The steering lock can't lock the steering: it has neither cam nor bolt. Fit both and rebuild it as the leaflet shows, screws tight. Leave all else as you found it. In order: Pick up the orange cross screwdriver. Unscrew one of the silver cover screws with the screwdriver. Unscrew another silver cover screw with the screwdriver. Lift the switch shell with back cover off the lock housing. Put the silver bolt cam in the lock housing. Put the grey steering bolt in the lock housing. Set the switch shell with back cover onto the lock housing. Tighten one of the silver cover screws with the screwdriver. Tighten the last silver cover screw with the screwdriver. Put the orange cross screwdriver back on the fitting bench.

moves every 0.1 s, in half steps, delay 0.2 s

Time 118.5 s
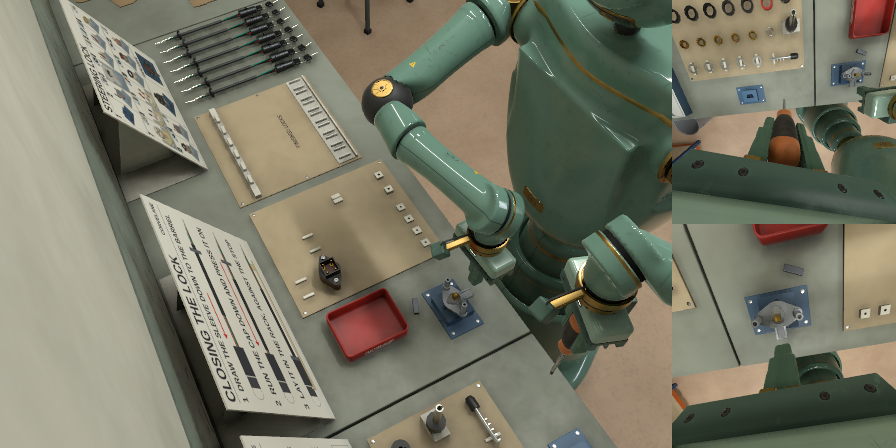C555 R553763395500600501452500588000e512707456 L574712344500600500487500599029e640666317

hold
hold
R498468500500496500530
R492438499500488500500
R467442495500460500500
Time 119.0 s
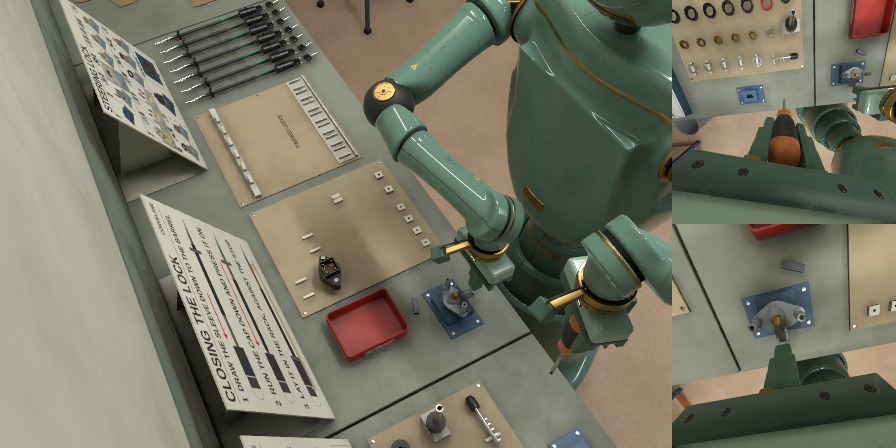C555 R553765395500600500455500589000e513708456 L574712344500600500487500599029e640666317

R443468491502428500500
R429494490502412500500
R427514490500410500500
R427522490500408500500
R431526490500412502500e493494509
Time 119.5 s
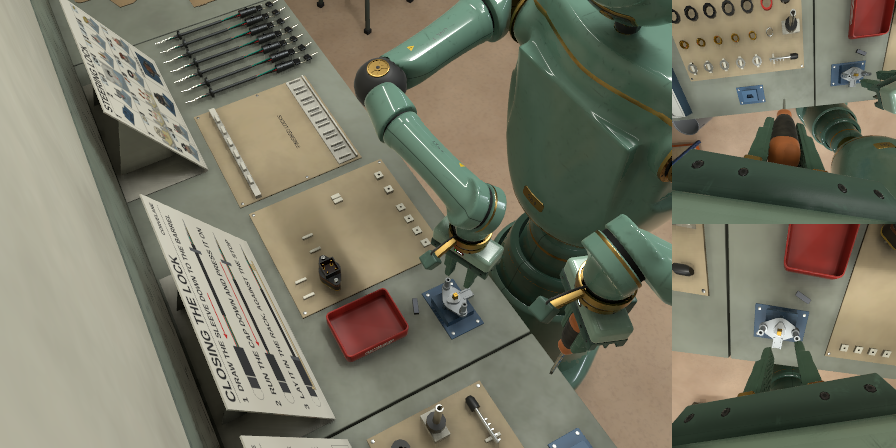C555 R542755393500600500419500559030e508695458 L574712344500600500487500599029e640666317

R449540494500434502500
R470550496500460500500
R488534499500482500500
R498512500
hold
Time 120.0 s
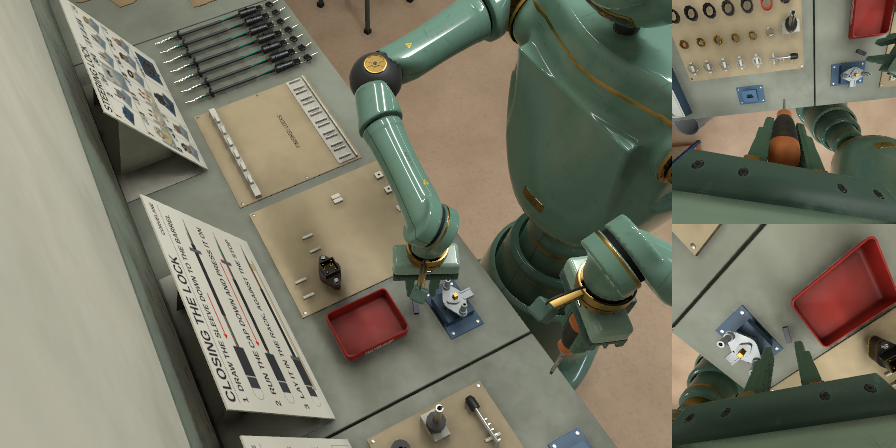C555 R527765391500600500400500496030e507696459 L573712344500600500487500599029e640666317

hold
R500518502498500500488
R500536502
R500542502
R500538502
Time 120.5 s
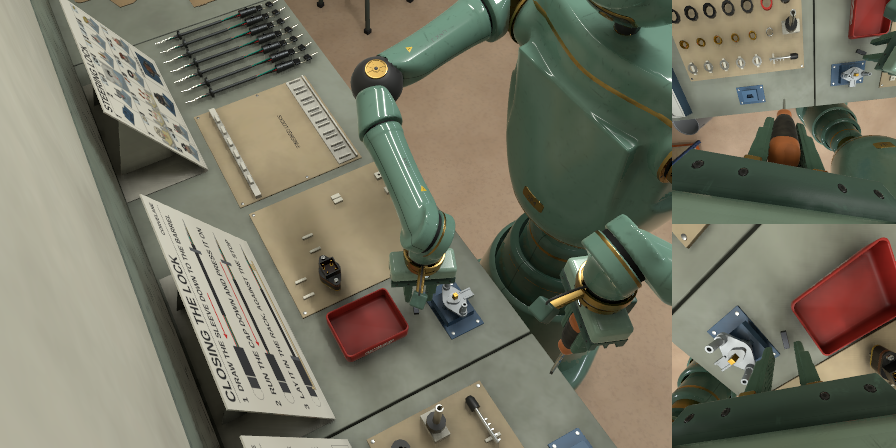C555 R526770391500600500400500494018e507697459 L574712344500600500487500599029e640666317

R500534502
R500528500
R500516500
hold
R502500502
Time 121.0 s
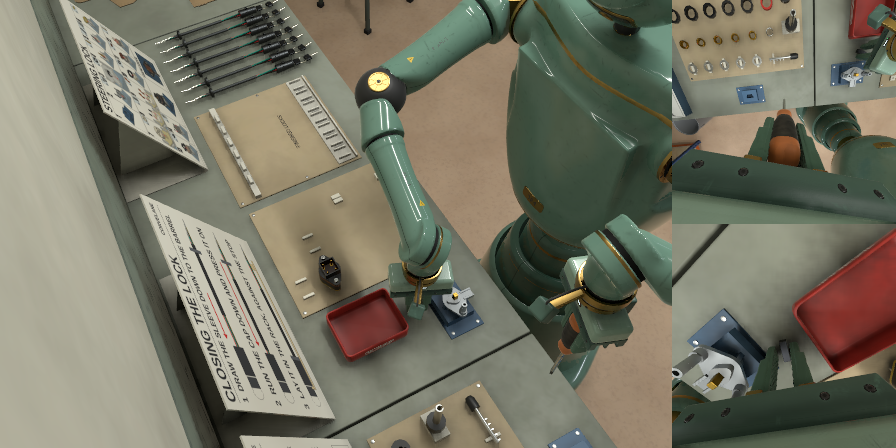C555 R526779391500600500400500494018e509704459 L574712344500600500487500599029e640666317

hold
R500498500500500500482
R500498500
hold
hold
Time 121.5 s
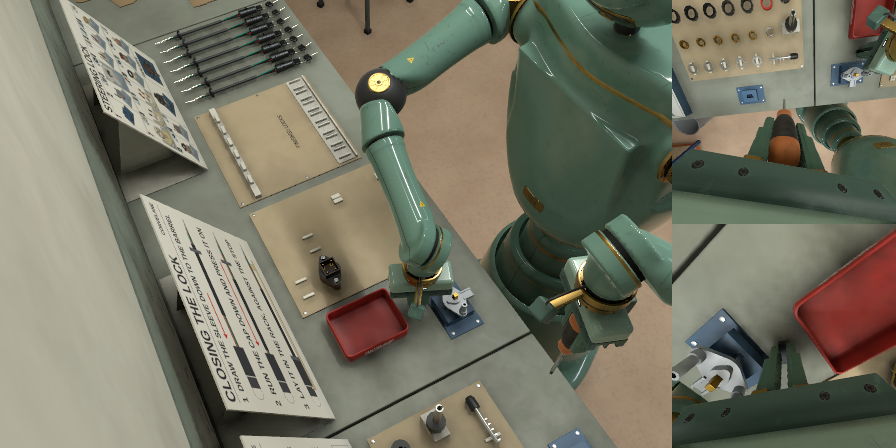C555 R526779391500600500400500494009e509704459 L574712344500600500487500599029e640666317

R500494500
R502470500
R504442502500496502500
R512424503500474502500
R524422502502450500500
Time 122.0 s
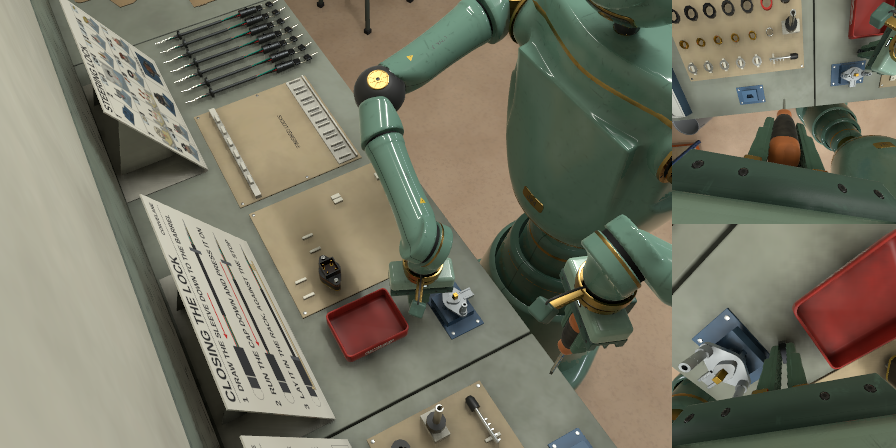C555 R526775391500600499400500494009e509703459 L573712344500600500487500599029e640666317

R532440503502430500500
R539462505502416500500
R539478505502412500500
R539486505502412500500e507482487
R539492505502412500500
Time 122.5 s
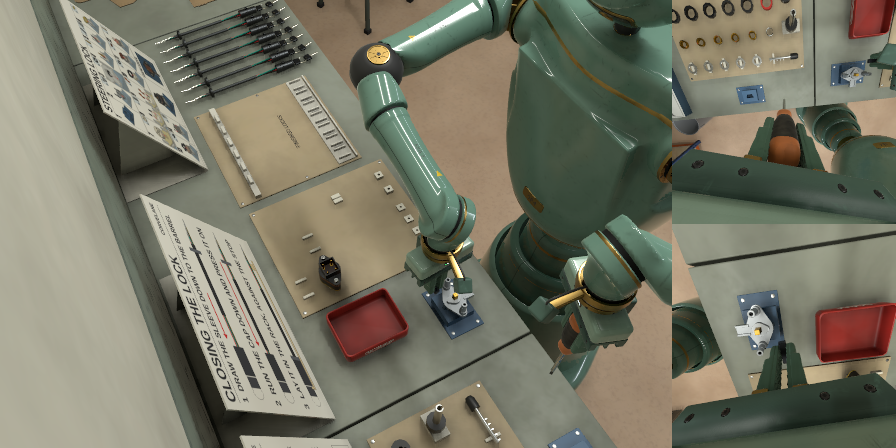C555 R534760392499600499420499440009e507689458 L574712344500600500487500599029e640666317

R539494505502412500500
R539496505502412500500
R539498507502412500500
R539504505502412500500
R537512505502418500500
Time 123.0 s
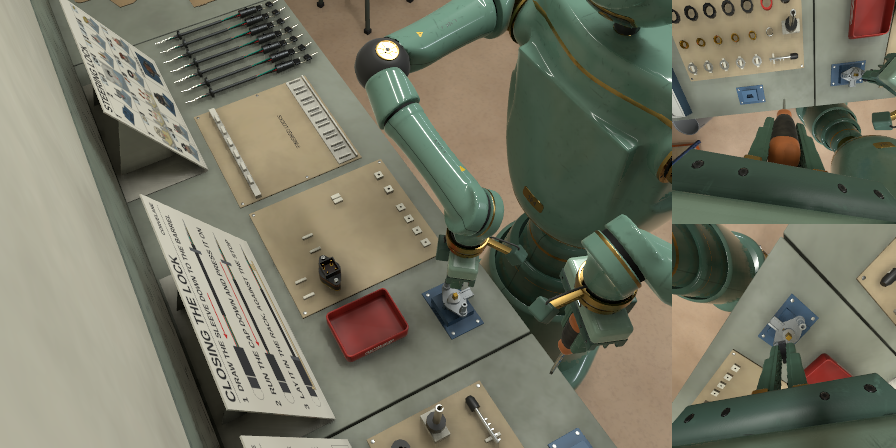C555 R544758393499600500491500400009e510683455 L574712344500600500487500599029e640666317

R526530504500440500500
R516544503500466498500
R506532502500484498500
hold
hold
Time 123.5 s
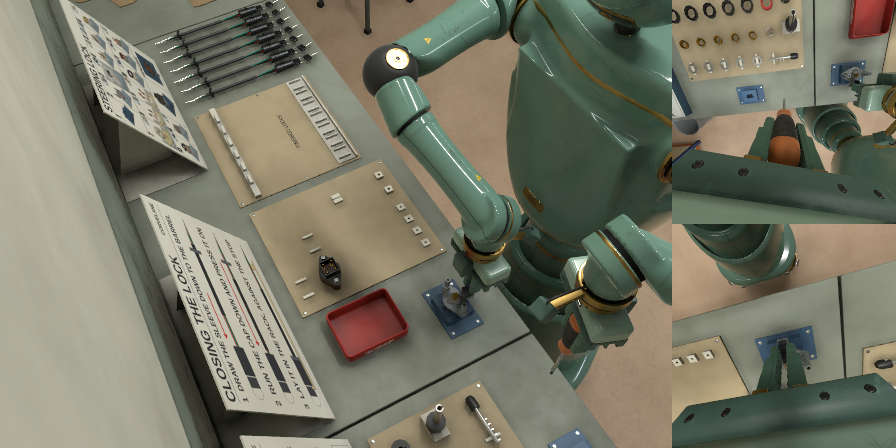C555 R551765394500600500545500410009e513684450 L574712344500600500487500599029e640666317

hold
R498508500500502500500
R496516500500504500500
R498518502
R500514502
R500508502
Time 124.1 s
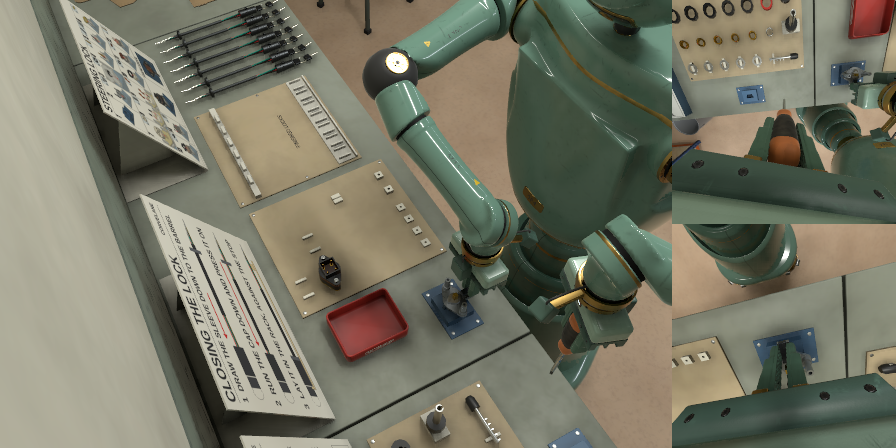C555 R550768394500600500544500410009e513686450 L574712344500600500487500599029e640666317

hold
R500500500
hold
R500500500500500502540
R500500500500500502540
R500500502500500500540
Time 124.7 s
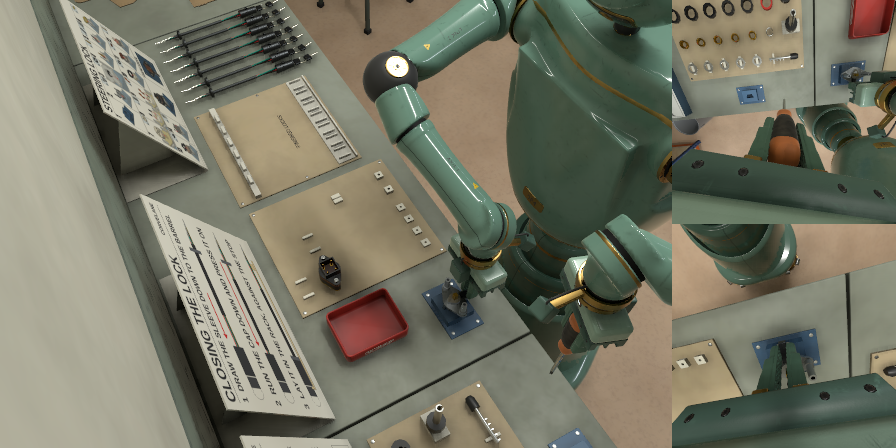C555 R550770394500600500544500410009e513687450 L574712344500600500487500599029e640666317

R502498502500500500540
R502498500500500500532
hold
R500494502
R498470502e493488509
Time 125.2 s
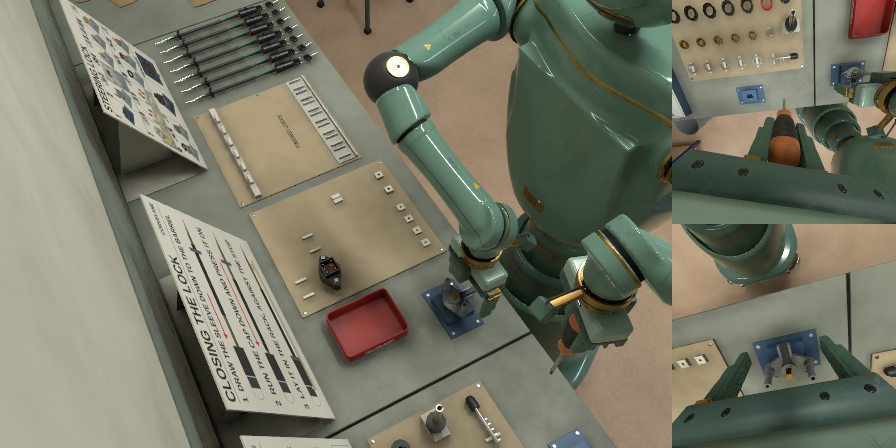C555 R550770394499600500544501410095e513687450 L574712344500600500487500599029e640666317

R492446503
R465438509
R431446516
R404470524
R388492527
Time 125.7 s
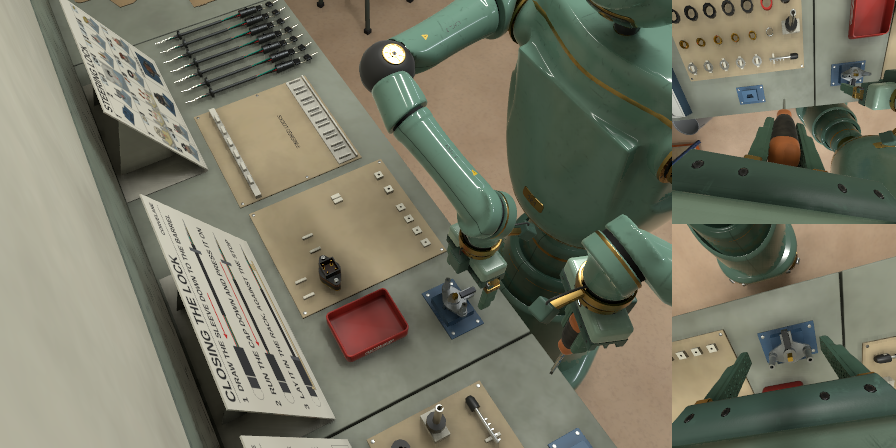C555 R547760395499600500544501410095e511681453 L574712344500600500487500599029e640666317

R380502528
R378504528500498500500
R380504530
R380504530
R380504530
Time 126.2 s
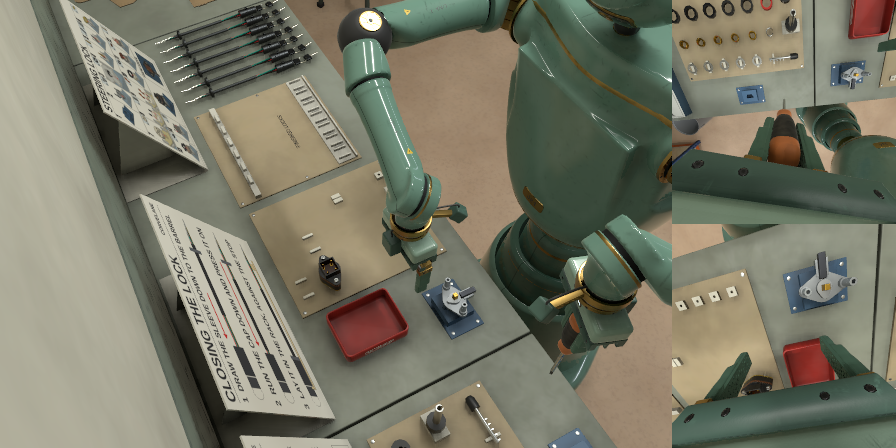C555 R517757401500600500545500411095e502678469 L574712344500600500487500599029e640666317

R386508527
R417520521
R453532512
R480524504
hold
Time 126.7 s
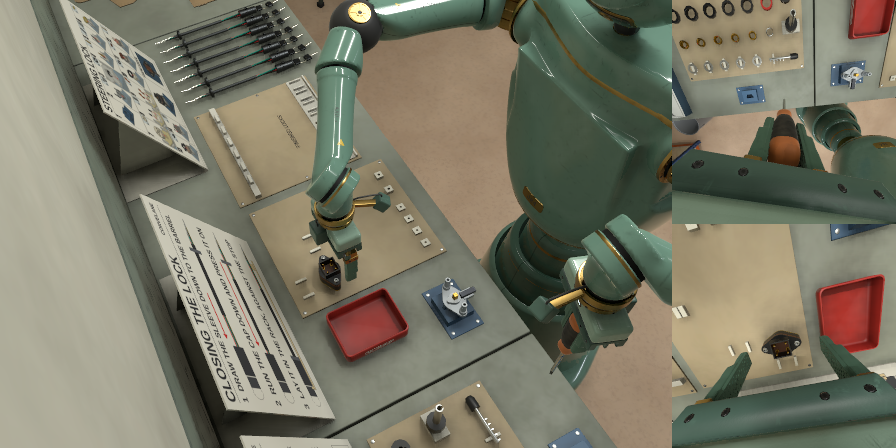C555 R488760408500600500545499411095e499681476 L573712344500600500487500599029e640666317

hold
hold
hold
hold
R498522498502498500500
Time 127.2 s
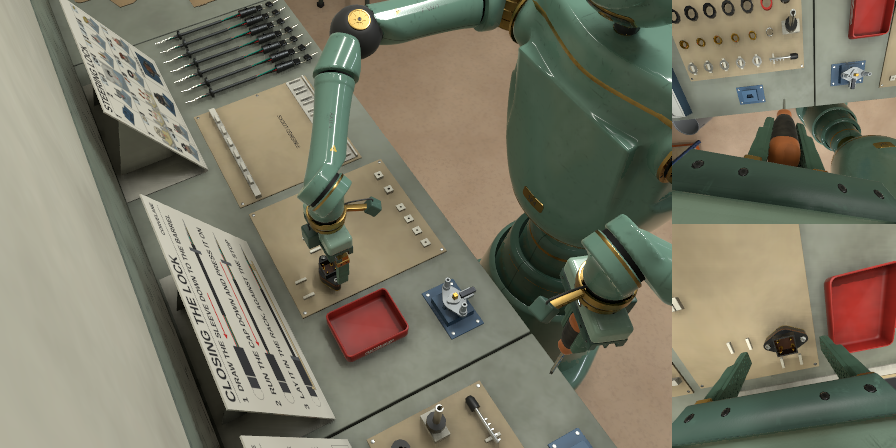C555 R485763408500600500545500411095e499683476 L574712344500600500487500599029e640666317

R496544496
R498552496500498500500
R498548498
R500544500
R500538502
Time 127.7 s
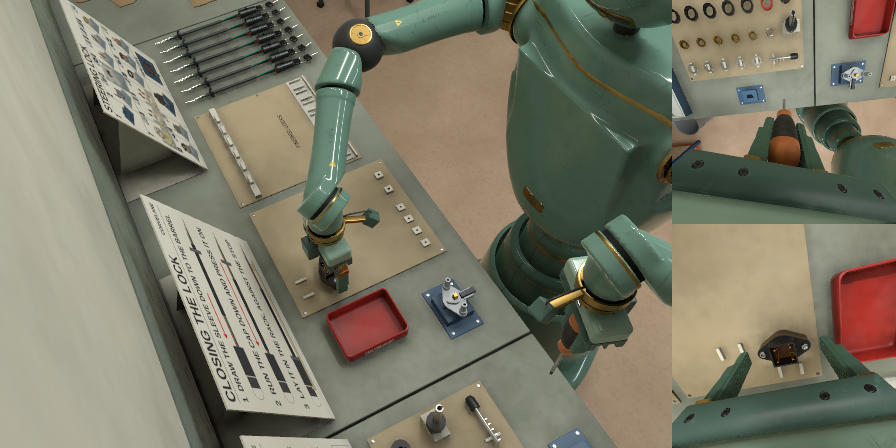C555 R484772407500600500546500411095e500688473 L573712344500600500487500599029e640666317

R500522502
hold
hold
hold
R500498500500500500460
R500498500500500500460
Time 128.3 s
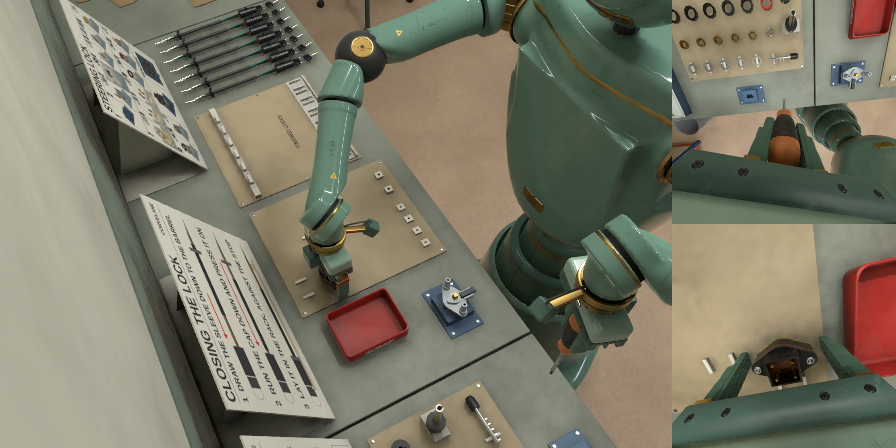C555 R484779408500600500546500411095e501693472 L574712344500600500487500599029e640666317

R500498500500500500460
R500498500500500500490
R502482500500500500490
R502454500500500500490
R508428499
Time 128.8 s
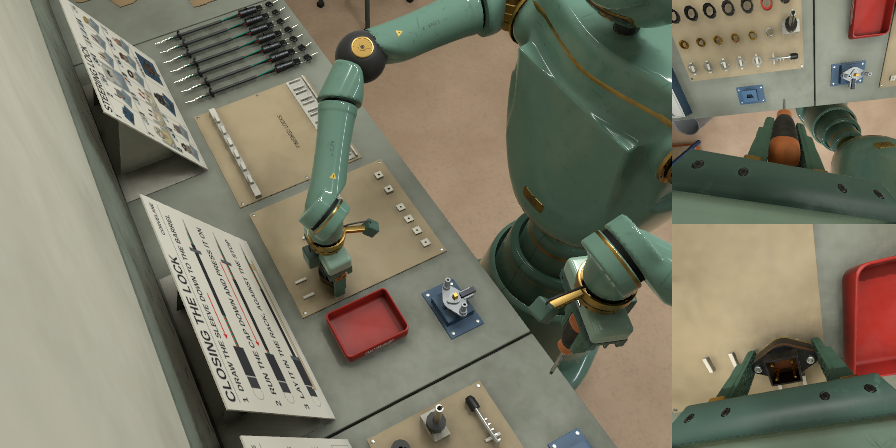C555 R484779407500600500546500411074e501693472 L574712344500600500487500599029e640666317

R522414496
R547422486
R580444475
R608468469
R620486466500502500500
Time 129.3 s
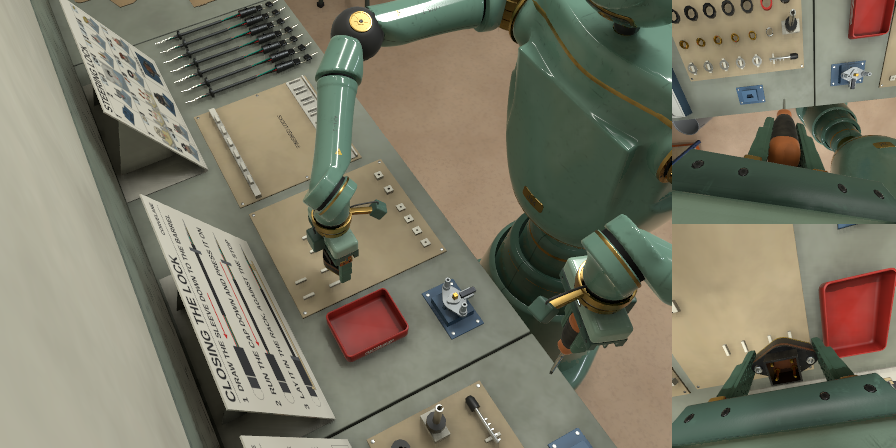C555 R489761406500600500546500411074e500681474 L573712344500600500487500599029e640666317

R624496466
R623498464e522508452
R623498464
R623500464498502498500
R606510471
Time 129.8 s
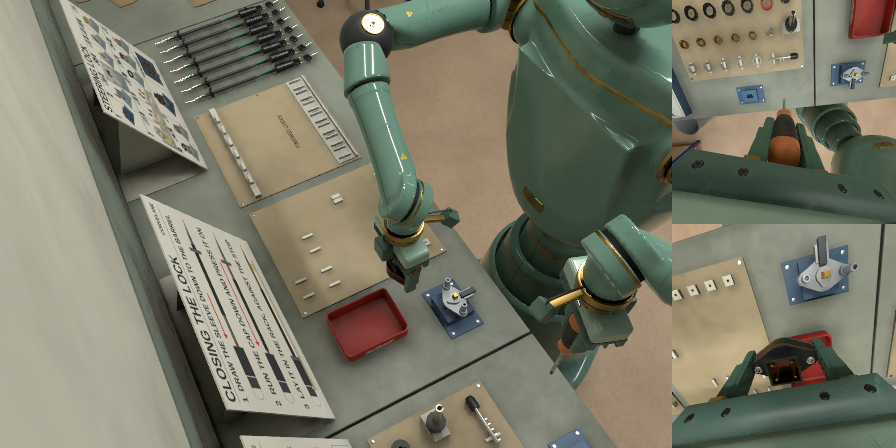C555 R520757397499600501545501411074e504678464 L574712344500600500487500599029e640666317

R571524482
R535526491
R514514497
hold
hold
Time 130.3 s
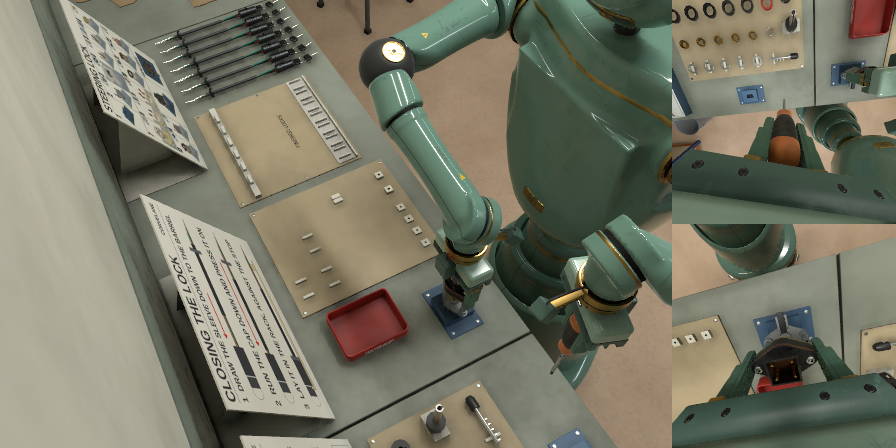C555 R543761391500600500544500410074e511682452 L574712344500600500487500599029e640666317

hold
R500506500
R500514500
R500516500
R500512500
